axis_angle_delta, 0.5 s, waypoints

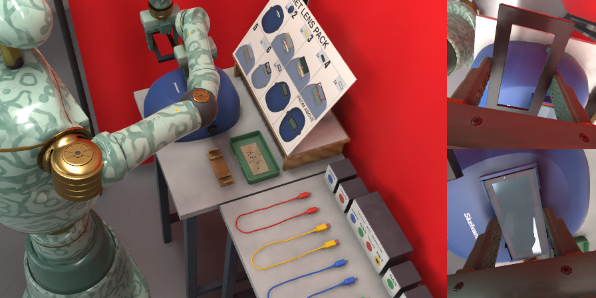R 523 37 1042, 9 2 -100, 96 -26 8, 50. L 493 172 1074, 1 0 -100, 97 -26 0, 66. Base. Camera -110 -893 2249, 36 45 -81, 81 -58 4

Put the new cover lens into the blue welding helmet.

right position: -0.2 -0.1 -0.2; rotation: -0.98 0.20 0.01 1.8; gripper: 4.8
left position: 0.0 0.0 0.0; gripper: 5.6
